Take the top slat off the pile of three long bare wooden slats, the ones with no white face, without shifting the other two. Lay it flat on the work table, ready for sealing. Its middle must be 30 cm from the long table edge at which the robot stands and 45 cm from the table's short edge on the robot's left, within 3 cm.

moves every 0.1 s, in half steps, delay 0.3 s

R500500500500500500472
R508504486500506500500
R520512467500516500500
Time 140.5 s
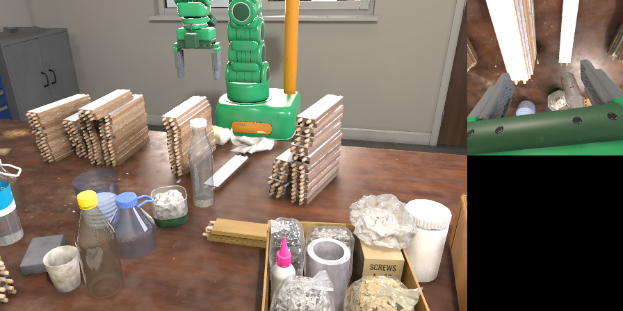C525 R473572532500600500596500473094e488468587

R529522449500526500500
R537528435500532500500
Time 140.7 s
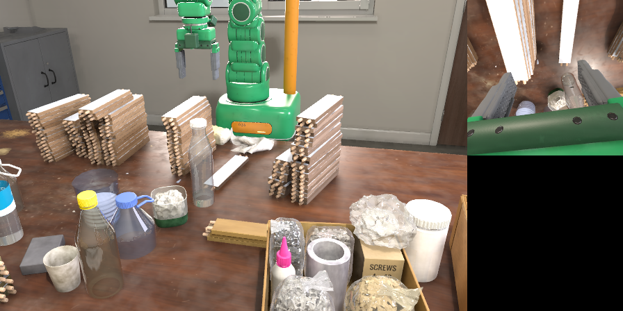C525 R473572531500600500596500473080e488468587

R542530429498536499500
R544530428498538499500
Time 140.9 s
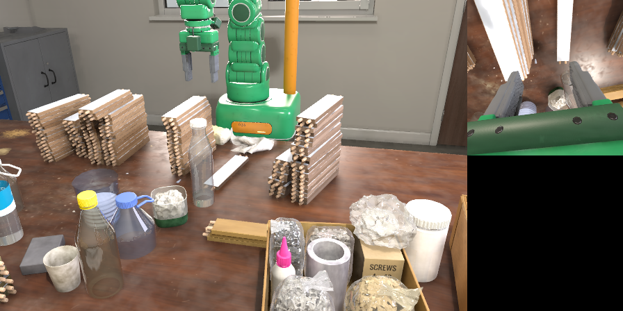C525 R477575525500600500593501463066e492470580

R544532428500538500500
R543530427499536502500
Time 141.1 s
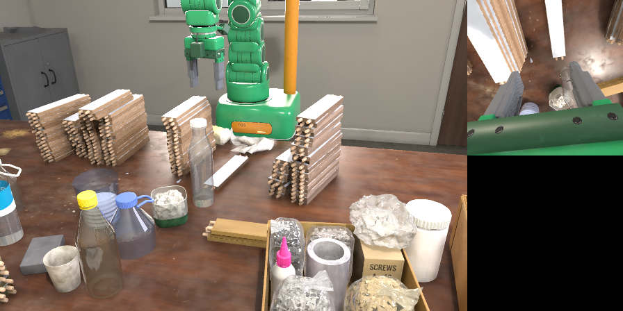C525 R480577519500600501589501454066e494471576

R541532426497536500500
R541534426498538499500
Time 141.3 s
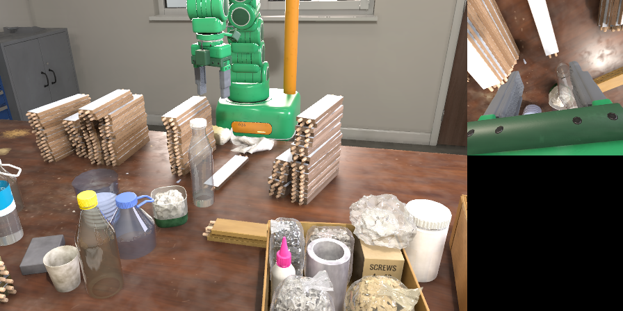C525 R485581512500600501581501442066e498474568

R541530423498538499500
R541532423497538500500
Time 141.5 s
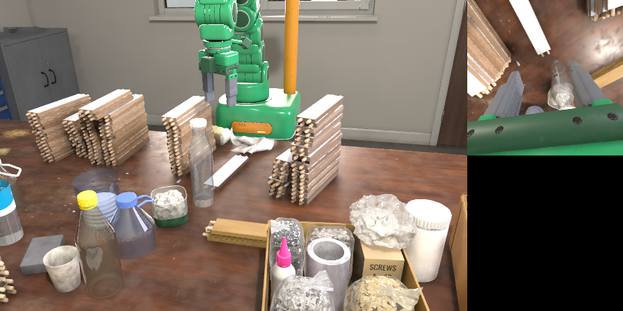C525 R490584504499600501573501432066e503478560

R541532423497536500500
R539532422498536499500
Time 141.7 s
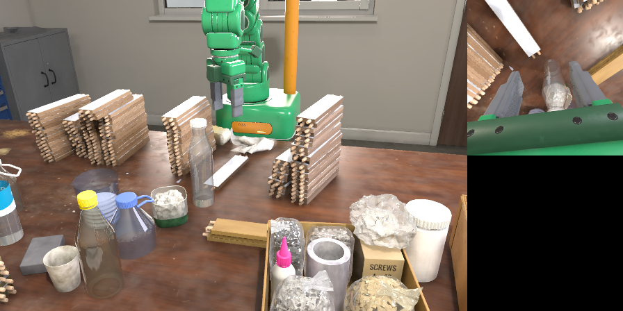C525 R494587495500600501562501422066e506482553

R538534421498538499500
R537532418496538499500
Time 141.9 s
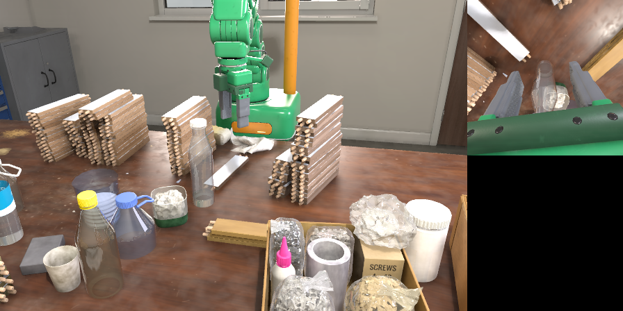C525 R499590487499600501551501414066e510487545

R537534418497536500500
R534534418498536499500
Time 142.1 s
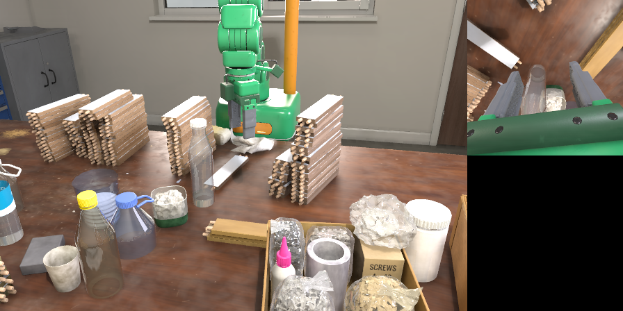C525 R504595476500600501535501406066e512495535

R534534415498538499500
R536532417497536498500
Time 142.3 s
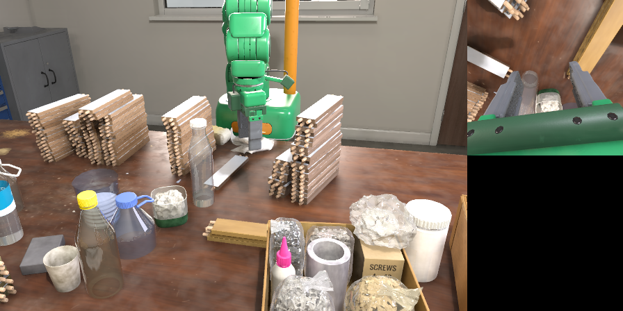C525 R509598468499600501522501403066e513502528

R533530420496534499500e502556438
R528532426497532500500e510556440
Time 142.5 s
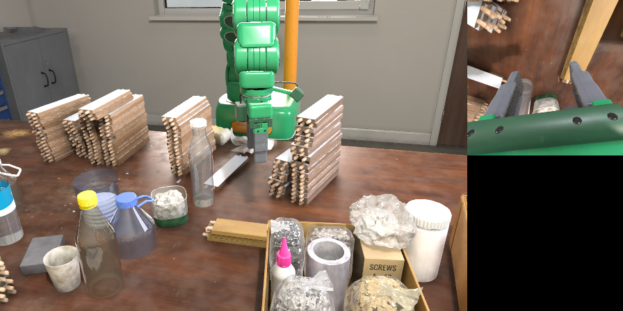C525 R512602458500600502508502400066e513509520

R530530435498530499500e517560445
R523524440497526500500e518558453
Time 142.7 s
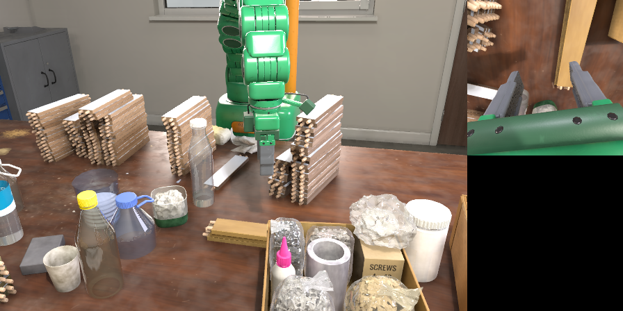C525 R515604452500600501499501400066e512513517

R518522453499520502500
R510510477497512500500
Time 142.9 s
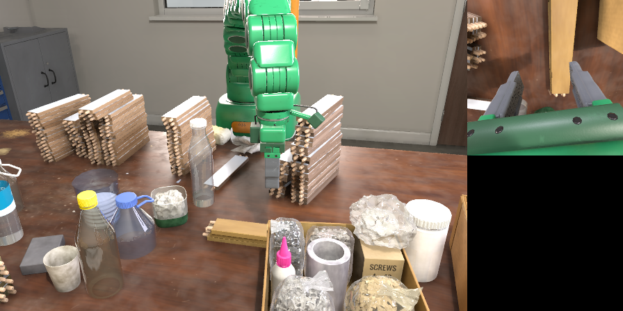C525 R519608444500600501487501401066e513519510

hold
R498498499
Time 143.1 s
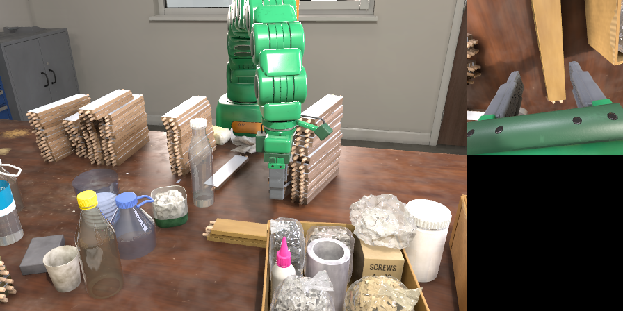C525 R521610438500600501478501402066e515526504

hold
R498508499
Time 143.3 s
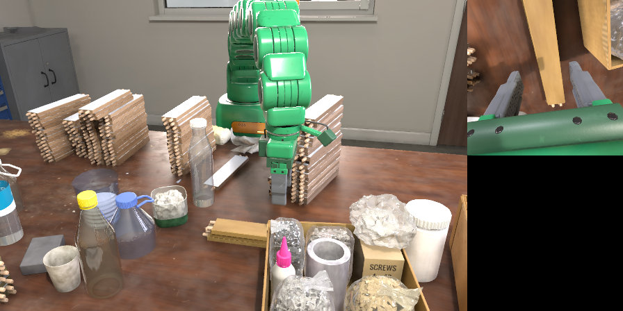C525 R522611436500600500475500403066e516530502

R497532500
R496554499
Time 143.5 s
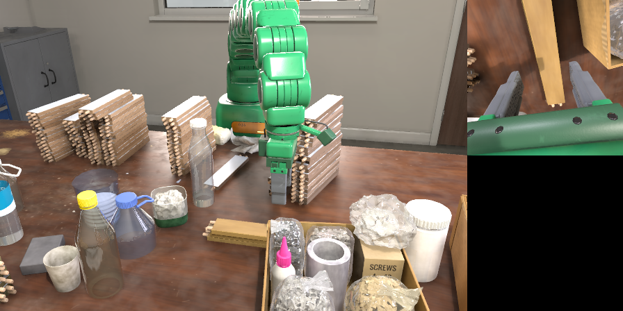C525 R522611436500600500475500403066e516530502

R496566499
R498566499
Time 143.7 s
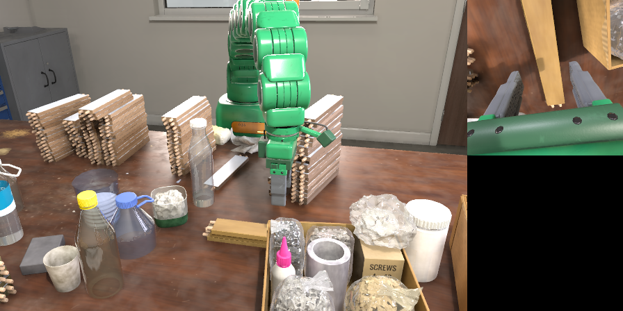C525 R522612436500600500475500403066e516530502

R500560500
R500550503
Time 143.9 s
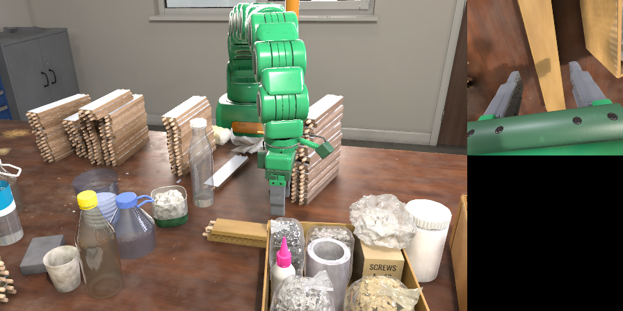C525 R521619436500600500475500403066e516533501

R499540502
R500532500
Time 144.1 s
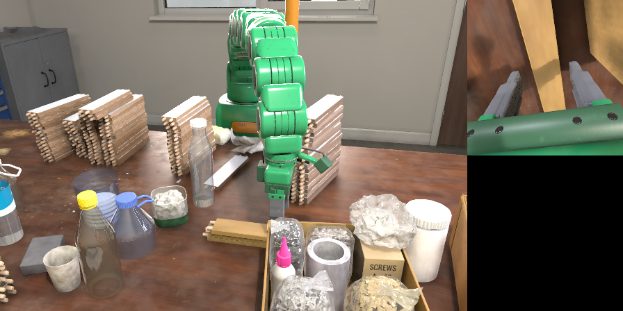C525 R521628436500600500475500403066e516539500

R501524498
R500514500
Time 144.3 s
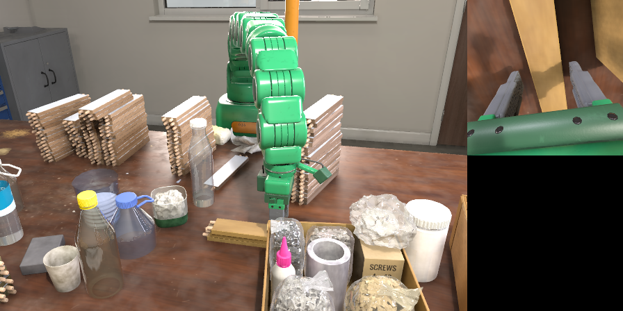C525 R521632436500600500475500403066e516540499

R500506500
hold
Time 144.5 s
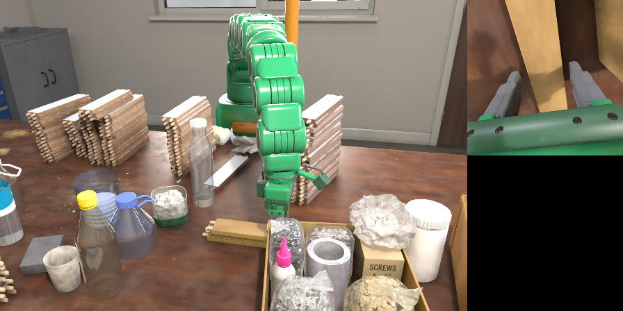C525 R521635436500600500475500403066e516542499

hold
R499500502500500500460
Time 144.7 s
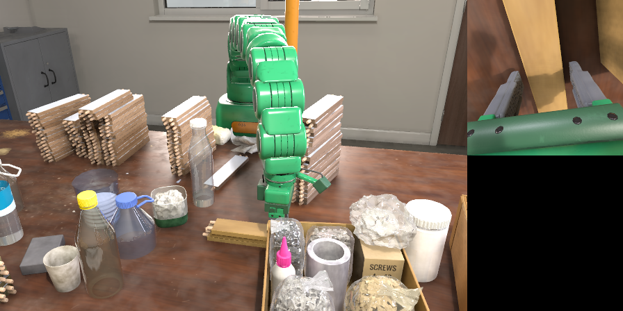C525 R521636436500600500475500403066e516543499

R499500502500500500460
R500500500500500500460
R500500500500500500460
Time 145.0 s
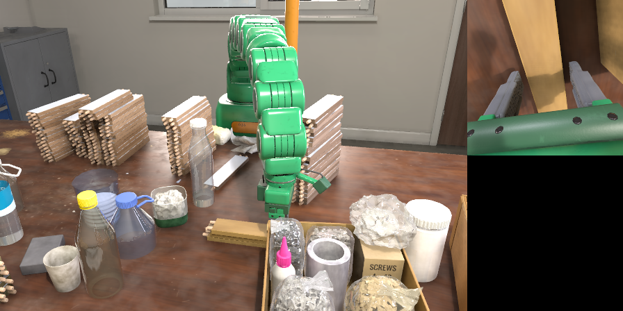C525 R521636436500600500475500403066e516544499

R500498500500500500490
R500490500500500500490
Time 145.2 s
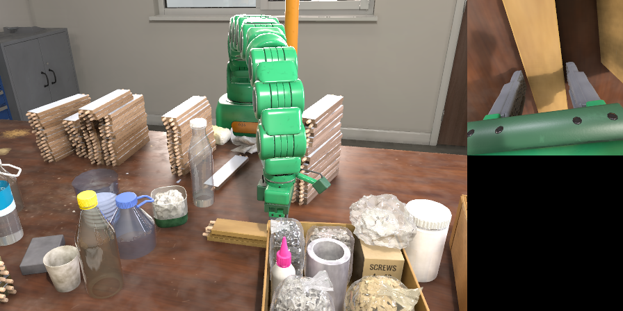C525 R521636436500600500475500403050e516543499

R500476500500500500490
R500458500
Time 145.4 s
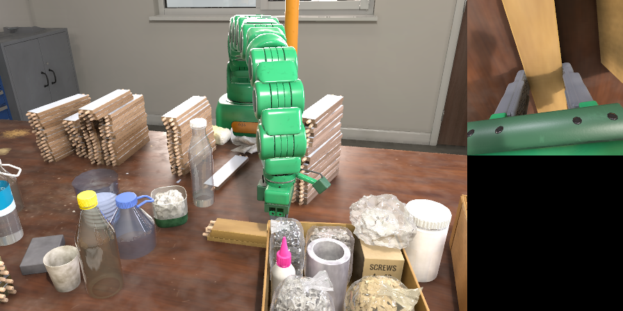C525 R521636436500600500475500403047e516543499

R500442500
R501434498
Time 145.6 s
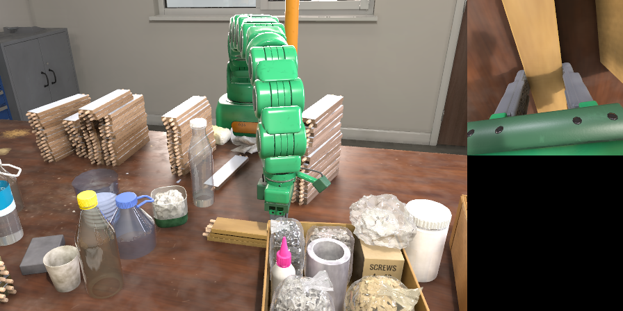C525 R521635436500600500475500403047e516543499

R500434497
R500454500
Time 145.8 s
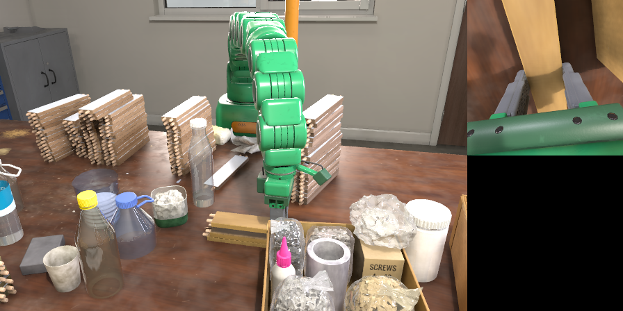C525 R521630436500600500475500403047e516540500

R499480502
hold
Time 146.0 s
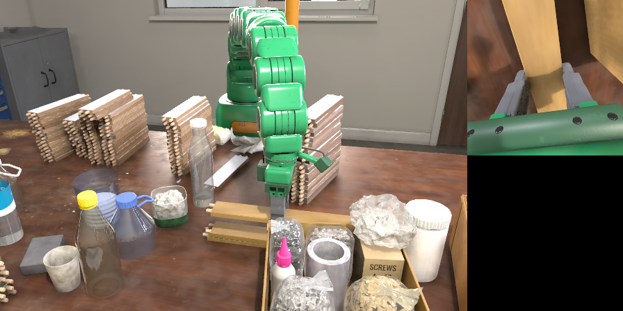C525 R521623436500600499475499403047e516536501

hold
R526502512500492500500
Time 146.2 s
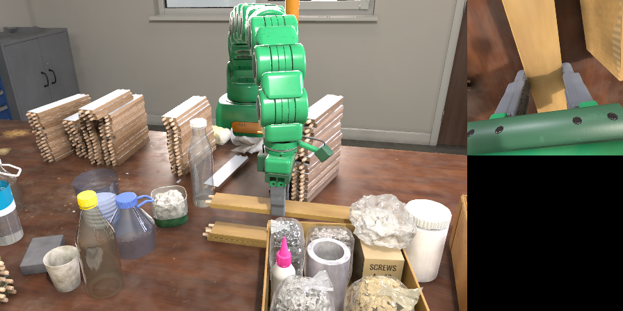C525 R521619436500600500475500403047e516533501

R555504527500486500500
R579506538502480501500
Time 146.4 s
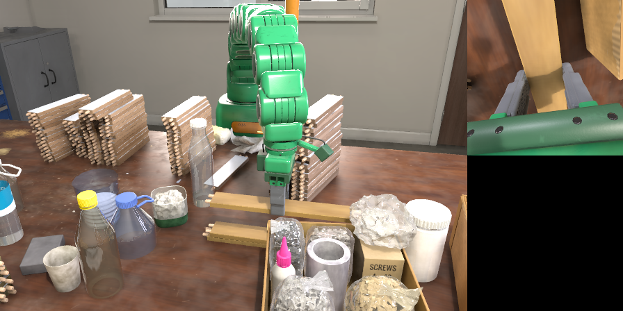C525 R521619436500600500475500403047e516533501

R590508543502478501500
R598510547500476500500
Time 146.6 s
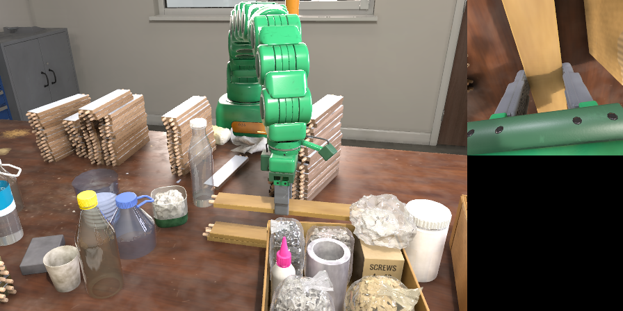C525 R525619438500600499479500402047e517533502

R596506545501474498500
R597508548501474498500
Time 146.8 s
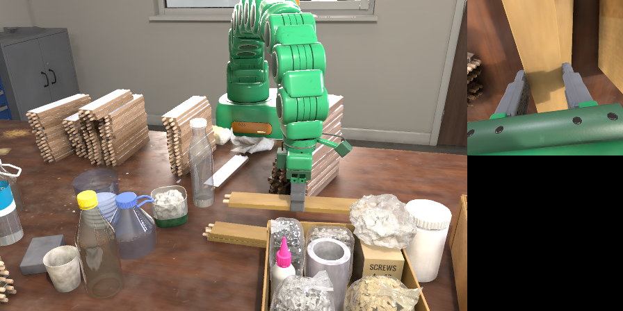C525 R534620442500600500486500401047e523530504

R597508548500476500500
R597504548500476500500
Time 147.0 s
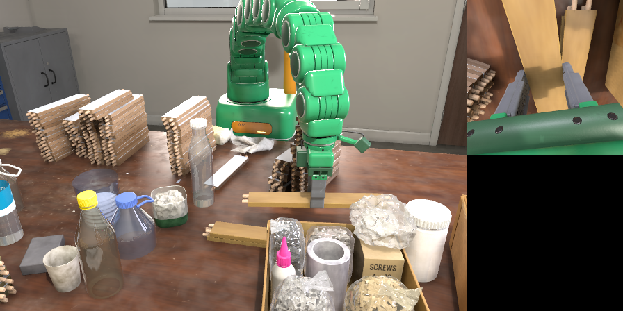C525 R544621447500600499496499400047e530528508

R597504551501474498500
R594504551501476498500
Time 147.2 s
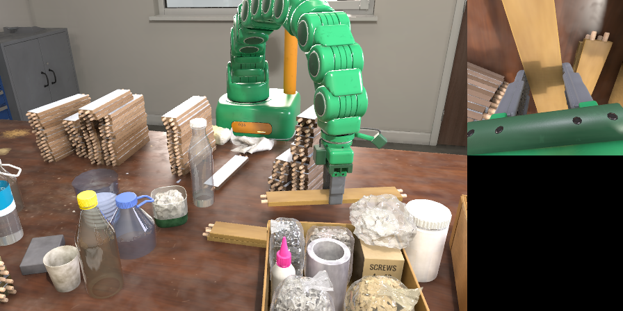C525 R555623452500600500505500400047e538526511

R594504551500478500500
R593508553500480500500
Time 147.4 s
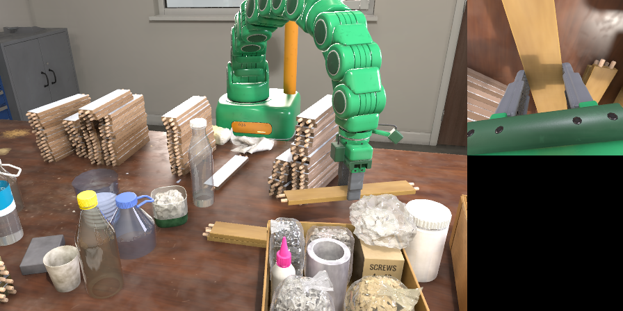C525 R566623458500600500515500401047e546525515

R586512555500482500500
R579520555501486498500
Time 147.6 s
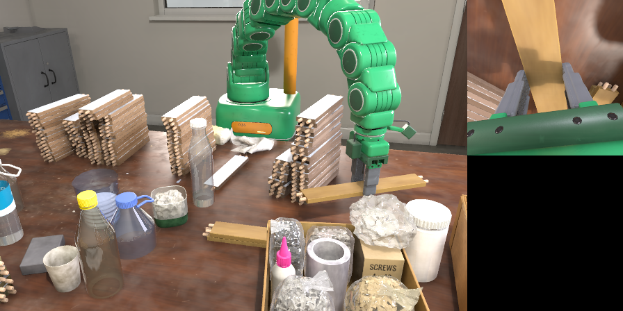C525 R576624463500600500524500403047e553524518

R569526552503492500500
R557530548
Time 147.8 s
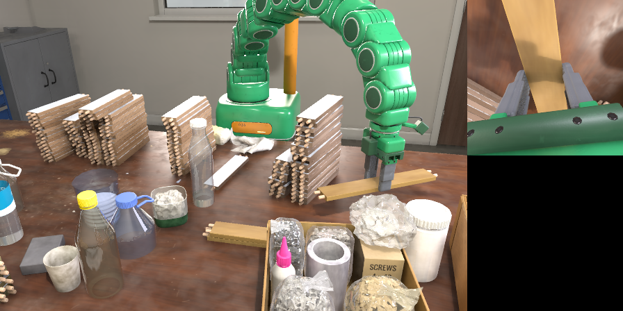C525 R586625469500600499531499405047e560524523

R547534541500498500500
R536536532
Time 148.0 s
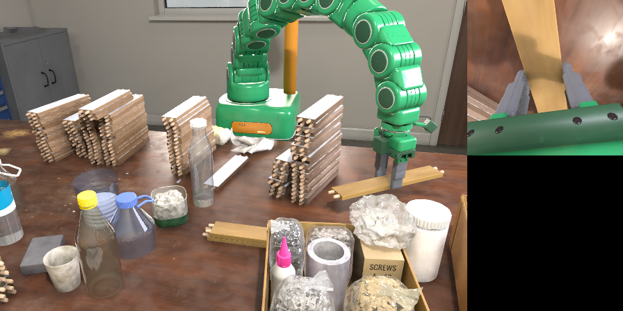C525 R594628475500600500535500406047e567525526

R526536522
R515534516500502500500
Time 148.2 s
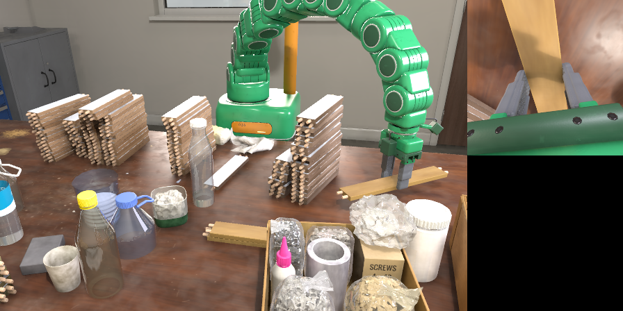C525 R600631480500600501536501407047e572526529

R509530512
R504522505
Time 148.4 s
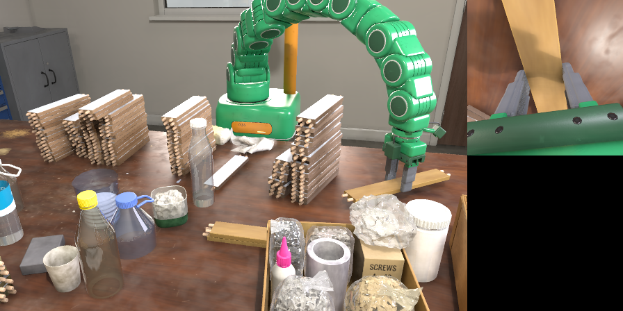C525 R604637484500600500537500407047e577530532

R502514501
R500506500
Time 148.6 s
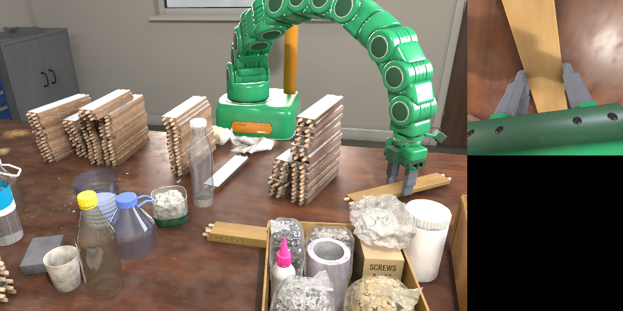C525 R605639485500600500536500407047e578531532

hold
hold
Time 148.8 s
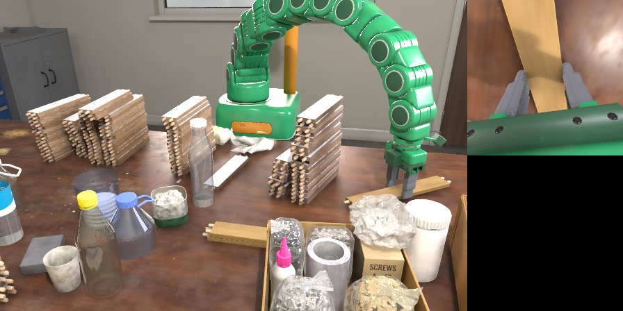C525 R606642485500600500536500407047e578533532

R500500500500500500523
hold
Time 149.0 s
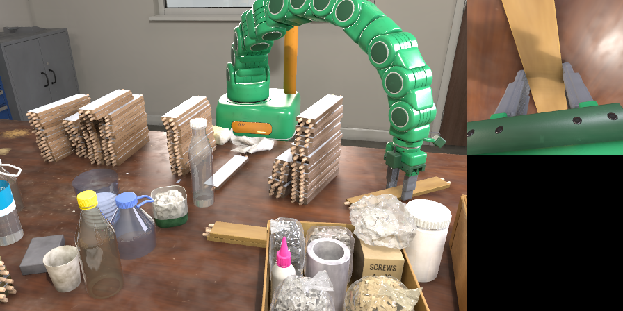C525 R606642485500600500536500407047e579533531

hold
hold
hold
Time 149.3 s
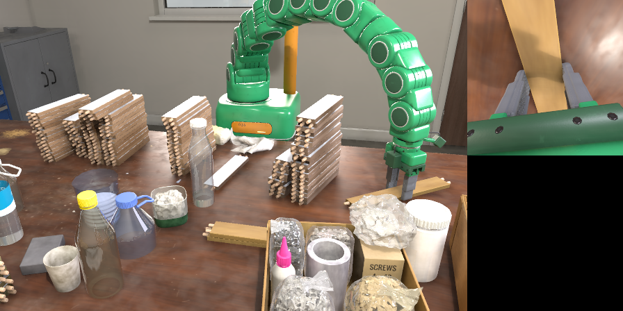C525 R606642485500600500536500407054e579533531

hold
R500490500500500500510
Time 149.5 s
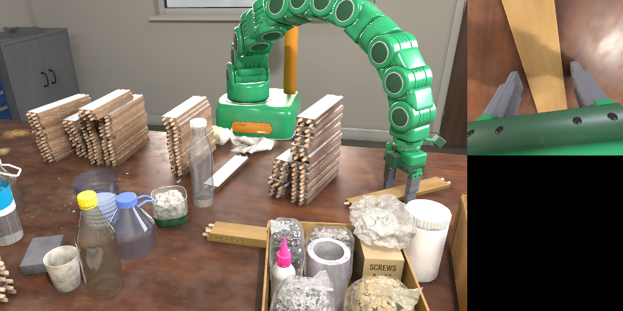C525 R606642485500600500536500407070e579533531

R500470500
R500446500500500500514
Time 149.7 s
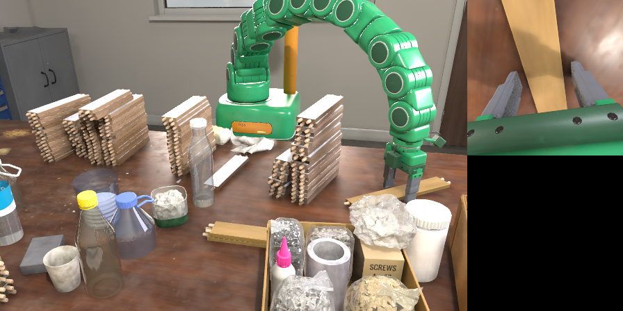C525 R606642485500600500536500407070e579533531

R499422502
R499408502
